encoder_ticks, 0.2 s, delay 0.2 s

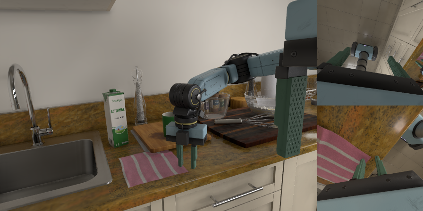R joints 47 77 -59 103 -102 81 -20, 382 -452 31, 0 -1 -100, -70 71 -1, 29. L joints 104 6 -88 74 102 -97 68, 470 -18 258, 0 0 -100, 0 -100 0, 110. Torso joints 358. Camera 645 46 343, -34 -91 -22, -93 36 -6
2583,2921,1377,3221,890,2973,1824,29,3228,2120,1046,2885,3210,944,2824,110,358

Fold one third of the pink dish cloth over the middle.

2563,2907,1366,3201,873,2944,1819,21,3227,2119,1046,2883,3210,944,2824,110,358
